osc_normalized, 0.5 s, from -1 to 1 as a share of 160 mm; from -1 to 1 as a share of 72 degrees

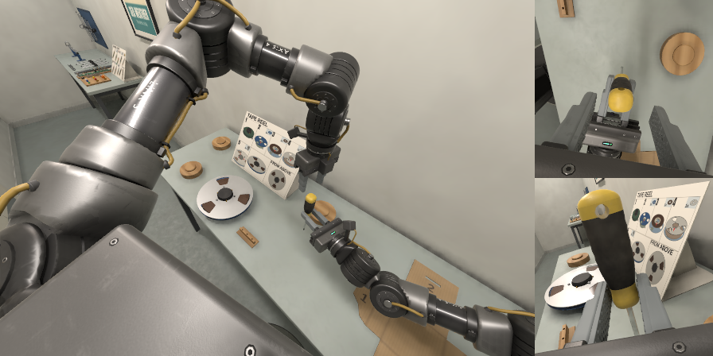R 497 97 211, 50 86 -9, 86 -50 0, 27. L 508 115 341, 0 -1 -100, 87 -50 0, 55. Base. Head 30 46. Camera 120 40 750, 60 35 -72, 50 -87 0

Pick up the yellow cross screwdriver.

[0.000, 0.000, 0.000, 0.000, 0.000, 0.000, 1.00, -0.048, -0.068, -0.179, -0.015, 0.006, -0.004, 0.09, 0.000, 0.000, 0.000, 0.000, 0.000]
